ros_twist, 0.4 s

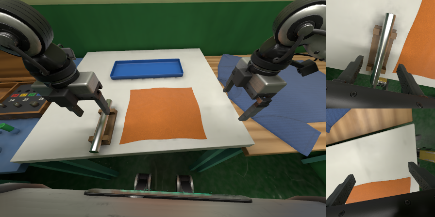R 352 -221 97, 0 0 -100, -100 -9 0, 110. L 296 220 100, 0 0 -100, 11 -99 0, 70. Base. Head 2 53. Camera 114 2 366, 60 2 -80, 4 -100 0

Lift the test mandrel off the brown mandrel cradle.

right_twist: {linear: {x: 0.000, y: 0.000, z: 0.000}, angular: {x: 0.00, y: 0.00, z: 0.00}}
right_gripper: {position: 0.068}
left_twist: {linear: {x: -0.001, y: -0.001, z: -0.127}, angular: {x: 0.00, y: 0.00, z: 0.00}}
left_gripper: {position: 0.046}
cmd_vel: {linear: {x: 0.000, y: 0.000}, angular: {z: 0.000}}
head: {pan: 0.00, tilt: 0.00}
